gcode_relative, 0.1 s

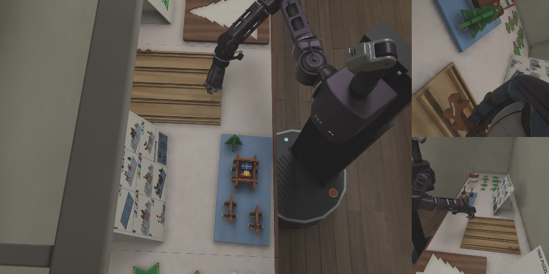R 284 -417 91, 32 -25 -91, 62 78 0, 4, tips 12 31 104, 20 47 105, 6 48 105, -8 35 48, -18 35 43. Base. Camera 757 178 1485, -22 -29 -93, -80 60 0

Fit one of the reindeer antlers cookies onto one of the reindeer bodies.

G91 G1 X12.5 Y20.9 Z2.7 A0.0 B0.0 C0.0 S0.0
